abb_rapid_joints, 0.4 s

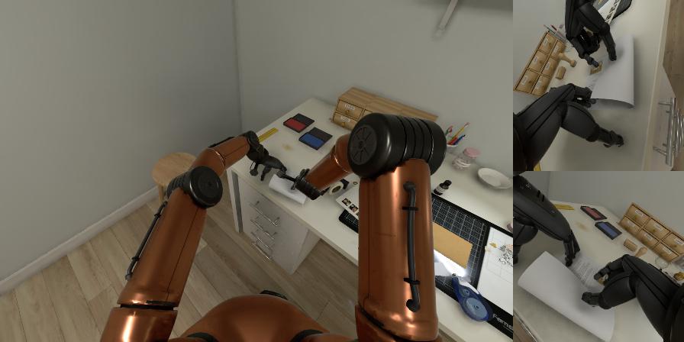R joints -10 47 -15 112 33 -26 1, 565 -163 36, 22 26 -94, 82 -57 4, 18, tips 13 18 105, 13 60 106, 5 37 63, -8 34 55. L joints -6 84 17 38 -3 51 -72, 622 -81 13, 0 3 -100, -18 98 3, 75, tips 13 4 104, 18 -83 106, 3 -83 105, -10 -84 102. Torso joints 32. Camera 59 -1 670, 67 -1 -74, -2 -100 0
T_ROB_R: MoveAbsJ [-10.3,47.3,-15.0,112.1,33.3,-26.2,1.2], vmax, fine, tool0;
T_ROB_R: g_MoveTo 17.8;
T_ROB_R: Set_thumb [12.8,18.0,104.8];
T_ROB_R: Set_index [12.8,60.1,105.5];
T_ROB_R: Set_middle [5.3,36.5,62.6];
T_ROB_R: Set_ring [-8.4,33.9,55.4];
T_ROB_L: MoveAbsJ [-6.4,83.6,16.6,37.6,-3.2,51.1,-71.9], vmax, fine, tool0;
T_ROB_L: g_MoveTo 74.9;
T_ROB_L: Set_thumb [12.9,4.3,104.3];
T_ROB_L: Set_index [17.7,-83.2,105.5];
T_ROB_L: Set_middle [3.1,-83.2,105.2];
T_ROB_L: Set_ring [-10.5,-83.6,102.1];
Set_torso [32.1];

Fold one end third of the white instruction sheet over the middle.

T_ROB_R: MoveAbsJ [-14.3,49.3,-17.5,114.7,27.8,-35.7,-3.7], vmax, fine, tool0;
T_ROB_R: g_MoveTo 16.4;
T_ROB_R: Set_thumb [11.9,19.1,103.8];
T_ROB_R: Set_index [12.6,60.2,105.5];
T_ROB_R: Set_middle [5.2,36.4,62.7];
T_ROB_R: Set_ring [-8.4,33.8,55.1];
T_ROB_L: MoveAbsJ [-6.7,84.4,16.2,36.5,-3.4,51.8,-71.5], vmax, fine, tool0;
T_ROB_L: g_MoveTo 75.9;
T_ROB_L: Set_thumb [12.8,4.3,103.8];
T_ROB_L: Set_middle [3.3,-84.3,106.3];
T_ROB_L: Set_ring [-10.5,-83.4,102.2];
